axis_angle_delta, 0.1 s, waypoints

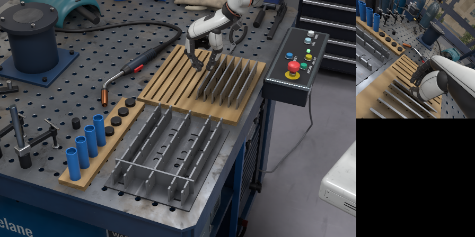R 701 12 108, -5 1 -100, 92 40 -4, 10, tips 21 51 177, 34 82 178, 9 82 178, -14 57 94, -31 55 85. Base. Camera -189 1246 1129, 49 -60 -63, -78 -63 0

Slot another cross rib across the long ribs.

position: 0.8 -2.6 0.0; rotation: -0.29 -0.09 -0.95 3.9; gripper: 0.9; thumb: -0.1 0.0 -0.1; index: 0.0 -0.1 -0.1; middle: 0.0 0.0 0.0; ring: 0.0 0.0 0.0; little: 0.0 0.0 0.0
base: 0.0 0.0 0.0
